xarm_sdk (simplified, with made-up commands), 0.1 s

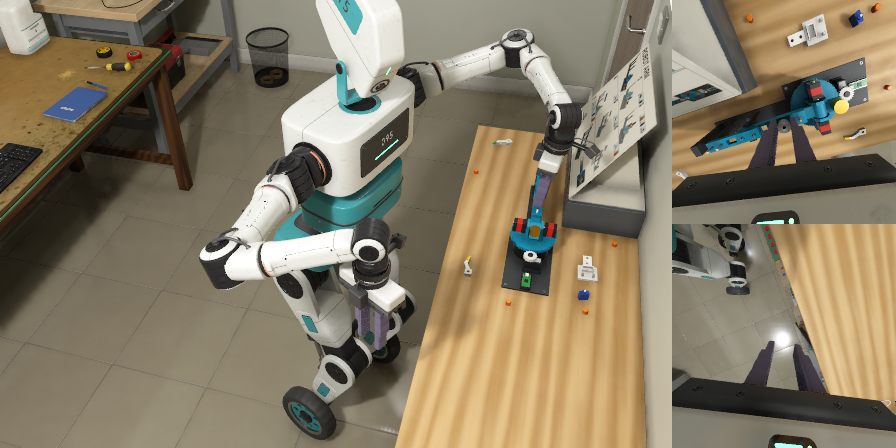R 400 -420 1064, 0 0 -100, 98 -17 0, 35. L 456 263 975, -7 -1 -100, 18 -98 -1, 23. Base. Camera 882 -1102 2110, -47 58 -67, 79 61 -4
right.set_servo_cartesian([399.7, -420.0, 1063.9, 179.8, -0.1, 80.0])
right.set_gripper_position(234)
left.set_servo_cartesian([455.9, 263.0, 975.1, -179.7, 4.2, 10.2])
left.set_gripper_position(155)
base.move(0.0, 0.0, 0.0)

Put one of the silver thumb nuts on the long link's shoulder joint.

right.set_servo_cartesian([399.8, -420.3, 1063.8, 179.8, -0.1, 80.0])
left.set_servo_cartesian([455.9, 263.0, 974.1, -179.8, 4.2, 10.3])
left.set_gripper_position(255)
base.move(-0.1, 0.0, 0.0)
